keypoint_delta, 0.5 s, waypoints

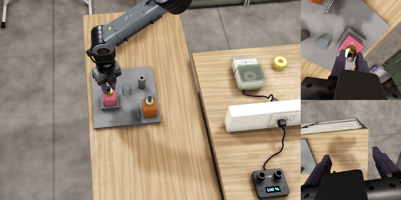R -280 1214 1407, 0 100 0, -21 0 98, 94. L -141 1358 1001, 0 100 1, -85 1 -53, 25. Base. Camera 1474, 1 82 57, 100 -1 0

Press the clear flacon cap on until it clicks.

R500500500 L503481502473499482526499518 B500500500
